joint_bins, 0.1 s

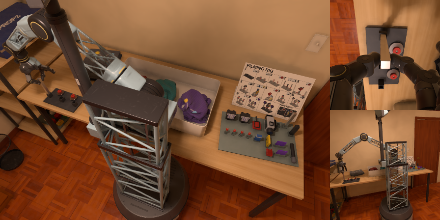R joints -87 54 -3 72 -2 54 88, 148 823 180, 7 0 -100, 100 -3 7, 10, tips 0 -18 175, 30 94 176, 0 15 178, -30 95 176. Torso joints 579. Base. Camera -507 -310 1181, 57 22 -79, 36 -93 0

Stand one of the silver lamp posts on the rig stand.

128 129 128 128 128 128 128 0 128 128 128 128 128 128 128 128 128 128 128 128 128 128 128 128
